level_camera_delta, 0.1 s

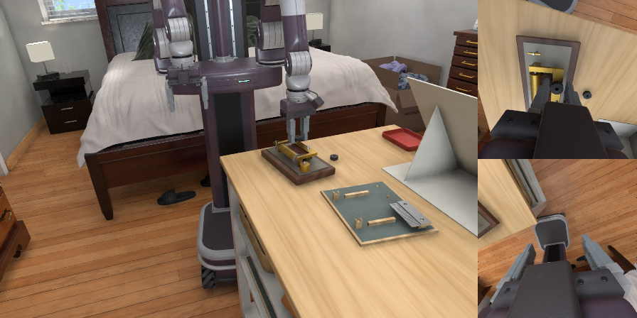R -180 320 1027, 0 100 0, -100 0 -4, 94. L 150 426 963, 0 100 0, 95 0 31, 32. Base. Camera 505, -3 45 89, 100 7 0

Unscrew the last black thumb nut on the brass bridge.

R500500500 L500500500500500500480 B500500500
